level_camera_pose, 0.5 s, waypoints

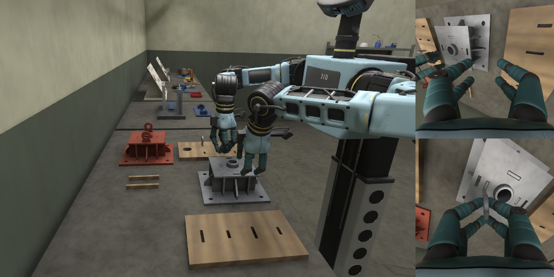R 64 358 865, 0 100 1, 56 1 -83, 0, tips 19 -8 130, 19 8 131, -19 7 129, -19 -3 129. L 122 318 668, -5 90 43, 12 43 -89, 40, tips 19 28 131, 19 -28 131, -19 -28 131, -19 28 132. Base. Camera 498, 1 35 94, 100 -3 0
R516589466500600501556501417000t500500500i500500500m500500500r500500500 L531579417495590543512543411040t500500500i500500500m500500500r500500500 B500500500

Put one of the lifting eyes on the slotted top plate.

R522594444500600500513500401000t500519490i500469478m500473482r500526481 L531579417495590543512544411040
